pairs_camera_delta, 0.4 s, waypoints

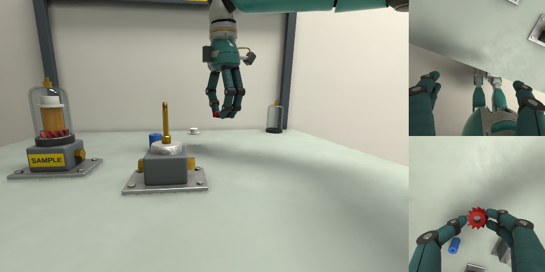R 40 -59 456, 0 98 22, 45 20 -87, 33, tips 0 -26 145, 12 24 146, -12 23 146. L -226 -34 88, 0 98 21, 91 -9 40, 126, tips 0 75 145, 12 -74 147, -12 -74 147. Base. Head -24 12. Camera 137, 0 -98 -21

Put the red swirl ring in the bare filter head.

R: position x=-82 y=-28 z=-140 rotation rx=-0.5 ry=+0.0 rz=+0.0 grip=-14 thumb thumb_x=+0 thumb_y=+11 thumb_z=-3 index index_x=+0 index_y=-10 index_z=-3 middle middle_x=+0 middle_y=-9 middle_z=-2 | L: position x=+0 y=+0 z=+0
